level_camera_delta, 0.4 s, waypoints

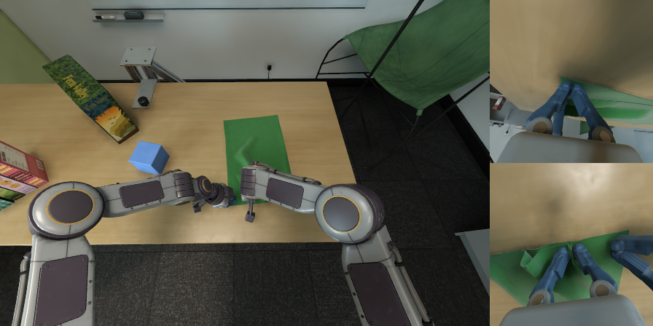R 23 661 194, -1 100 0, -99 -1 -16, 7. L -45 661 190, 48 87 8, -15 0 99, 0. Base. Head 0 63. Camera 1416, 0 89 45, 100 0 0

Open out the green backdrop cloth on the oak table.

R538470508500498510499 L500502499500500500501 B500500500 E499500
